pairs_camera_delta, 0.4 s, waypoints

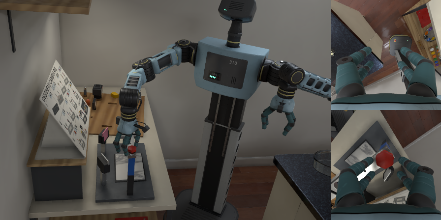R -152 148 1259, -9 88 46, -46 37 -81, 52, tips 19 -34 131, 19 34 131, -19 34 131, -19 -34 131. L 426 66 1214, -9 88 46, -89 -28 37, 60, tips 19 38 131, 19 -38 131, -19 -37 131, -19 38 131. Base. Camera 978, 9 -88 -46

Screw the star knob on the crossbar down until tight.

R: position x=+3 y=-1 z=+0 rotation rx=+0.0 ry=-0.5 rz=-0.1 grip=-11 thumb thumb_x=+0 thumb_y=+6 thumb_z=+0 index index_x=+0 index_y=-10 index_z=-1 middle middle_x=+0 middle_y=-10 middle_z=-1 ring ring_x=+0 ring_y=+10 ring_z=-1 | L: position x=+0 y=+0 z=+0 grip=+1 thumb thumb_x=+0 thumb_y=+0 thumb_z=+0 index index_x=+0 index_y=+1 index_z=+0 middle middle_x=+0 middle_y=+0 middle_z=+0 ring ring_x=+0 ring_y=+0 ring_z=+0 | base forward=+0 left=+0 turn_left=+0.0
